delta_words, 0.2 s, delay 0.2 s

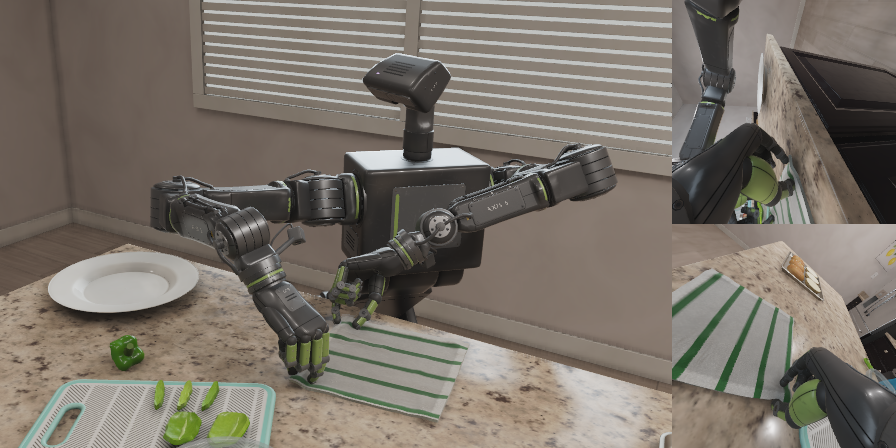R -35 555 891, -1 100 0, 80 0 -60, 10, tips 15 30 124, 15 65 125, 7 44 74, -10 40 66, -21 39 59. L 33 559 1066, -30 74 -60, 93 8 -37, 12, tips 10 -27 124, 15 -63 126, 6 -43 74, -10 -40 66, -22 -39 60. Camera 571, 1 34 94, 100 -3 0

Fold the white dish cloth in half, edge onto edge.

R left 2 down 4 away 1 tipaway 1 close 9t500507500i501494500m500500500r500500500l500500499 L left 1 down 3 tipaway 0 close 11t505491500i501510500m500499499r500500499l500500500
